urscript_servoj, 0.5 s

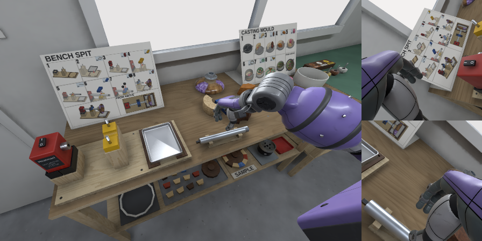R joints 31 65 -7 125 48 -71 31, 458 -314 97, 1 -2 -100, 100 7 0, 38, tips 15 20 124, 23 73 125, 7 73 125, -10 40 66. L joints 64 87 -30 117 85 -44 -16, 515 331 252, 41 9 -91, -71 65 -26, 89, tips 15 5 124, 21 -98 126, 4 -99 125, -13 -99 122. Torso joints 429. Base. Head -22 45. Camera 162 -30 493, 65 -26 -71, -37 -93 0
servoj([0.5446, 1.1275, -0.1258, 2.1747, 0.8390, -1.2419, 0.5492]) # right
rq_move(154) # right
set_thumb([0.015, 0.020, 0.124]) # right
set_index([0.023, 0.073, 0.125]) # right
set_middle([0.007, 0.073, 0.125]) # right
set_ring([-0.010, 0.040, 0.066]) # right
servoj([1.1201, 1.5123, -0.5179, 2.0351, 1.4796, -0.7625, -0.2783]) # left
rq_move(19) # left
set_thumb([0.015, 0.005, 0.124]) # left
set_index([0.021, -0.098, 0.126]) # left
set_middle([0.004, -0.099, 0.125]) # left
set_ring([-0.013, -0.099, 0.122]) # left
set_torso([0.429])
set_base([0.000, 0.000, 0.0000])
set_head([-0.3768, 0.7924])

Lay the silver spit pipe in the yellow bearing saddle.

servoj([0.3530, 1.1422, -0.0123, 2.1270, 0.7731, -1.1566, 0.6361]) # right
rq_move(153) # right
set_index([0.023, 0.074, 0.125]) # right
set_middle([0.006, 0.073, 0.125]) # right
set_ring([-0.010, 0.040, 0.067]) # right
servoj([1.1212, 1.5112, -0.5176, 2.0357, 1.4770, -0.7656, -0.2763]) # left
set_index([0.021, -0.099, 0.125]) # left
set_base([0.000, 0.000, -0.0001])
